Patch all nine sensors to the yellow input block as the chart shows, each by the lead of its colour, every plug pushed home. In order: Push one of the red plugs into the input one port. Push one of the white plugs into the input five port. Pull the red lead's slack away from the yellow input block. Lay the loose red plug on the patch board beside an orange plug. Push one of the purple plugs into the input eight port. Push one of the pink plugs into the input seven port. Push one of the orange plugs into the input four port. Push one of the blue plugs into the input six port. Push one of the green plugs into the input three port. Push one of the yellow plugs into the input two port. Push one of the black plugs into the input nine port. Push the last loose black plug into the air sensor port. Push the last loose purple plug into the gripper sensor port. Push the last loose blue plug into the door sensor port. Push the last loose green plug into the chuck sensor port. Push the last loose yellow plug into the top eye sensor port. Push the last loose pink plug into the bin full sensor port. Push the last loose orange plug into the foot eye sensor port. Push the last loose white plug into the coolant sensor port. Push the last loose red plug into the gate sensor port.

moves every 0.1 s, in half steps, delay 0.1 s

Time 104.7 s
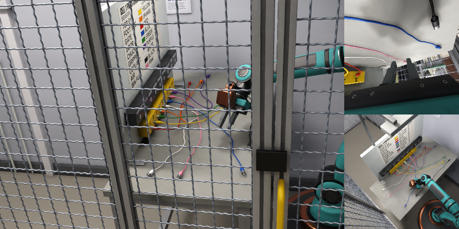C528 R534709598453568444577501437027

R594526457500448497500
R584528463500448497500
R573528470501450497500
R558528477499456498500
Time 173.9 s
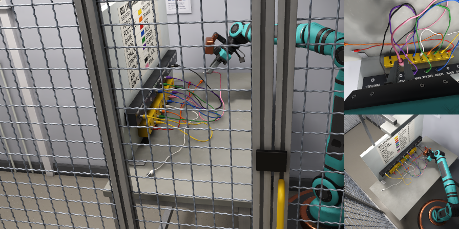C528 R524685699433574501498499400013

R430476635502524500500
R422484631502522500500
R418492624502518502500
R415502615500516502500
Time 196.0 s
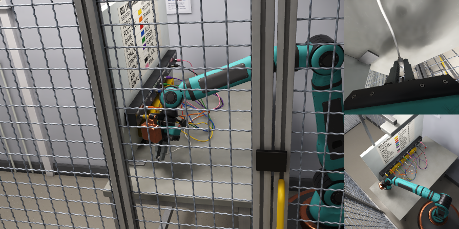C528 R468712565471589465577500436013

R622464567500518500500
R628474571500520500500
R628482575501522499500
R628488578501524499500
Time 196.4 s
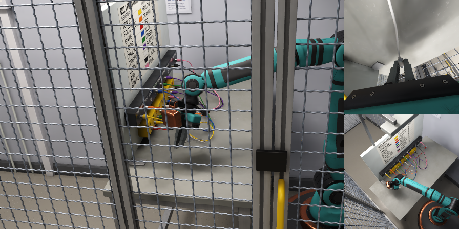C528 R490707577466588468569500427013

R627492582501524499500
R624496586500526500500
R621500589500526500500
R615502596501528498500
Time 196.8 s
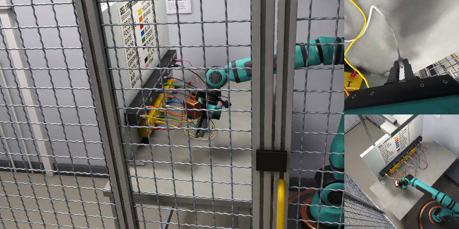C528 R507706589463588472559499420013

R610502600503530500500
R603498609503530499500
R599496615503532499500
R585492624501532498500
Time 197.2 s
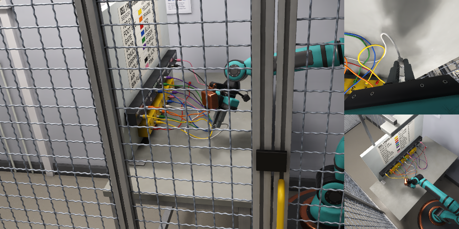C528 R526706608458588479544500410013

R574488630501532498500
R555480635503532499500
R536472640503532499500
R513464644503532499500
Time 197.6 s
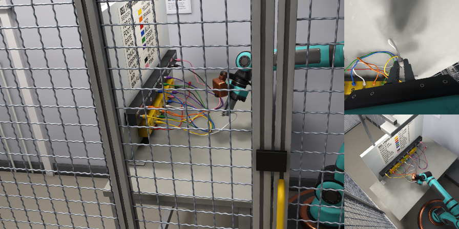C528 R536704626455588485530499404013

R494460646502532499500
R476456644502530499500
R462452641502530498500
R449450636502528498500
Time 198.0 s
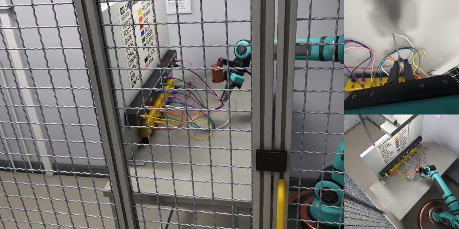C528 R534697652454589494511499401013

R437450632502528500500
R427452627502528500500
R418454621502526500500
R409458616500524500500
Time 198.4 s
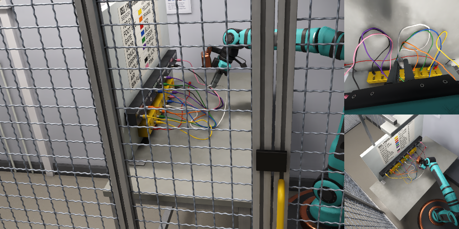C528 R523690672455589502496500400013

R403462610500522500500
R399470604500520502500
R396478597502518502500
R397486588502516502500
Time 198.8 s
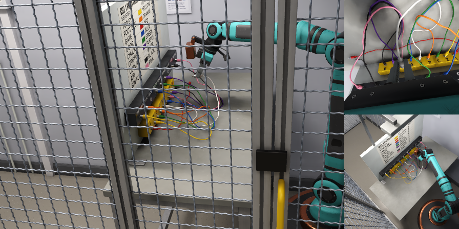C528 R507685690455589506484499401013

R397492579502514500500
R406498566502512500500
R417502554500510500500
R439502538500506502500
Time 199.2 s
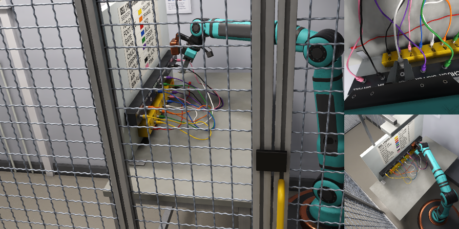C528 R493684700456589510478500403013

R464500521
hold
R496496501
hold
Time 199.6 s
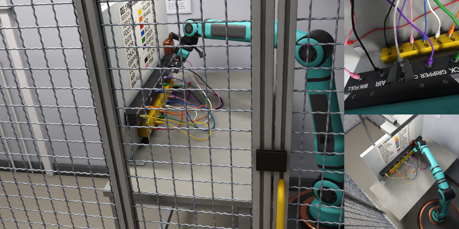C528 R487685704456589511476500403013

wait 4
R501496496
hold
hold
hold
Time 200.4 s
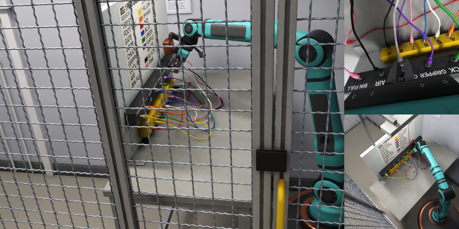C528 R487685704456589511476500403013

hold
R494498501
R484500504
R479500505
R478500503
R480500503
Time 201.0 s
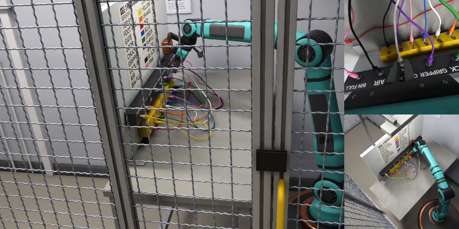C528 R485685705456589511476500403013

R480500503502500501500
R480500503
R480500503
R482500502501500504500
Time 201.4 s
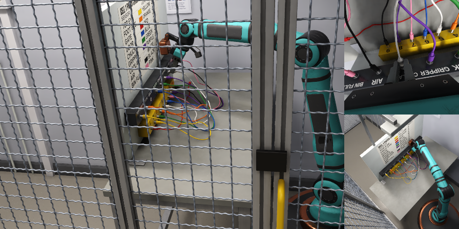C528 R482685705456589511476500403013

hold
R498498499500500502500
R503498497500500500500
R505498497
hold
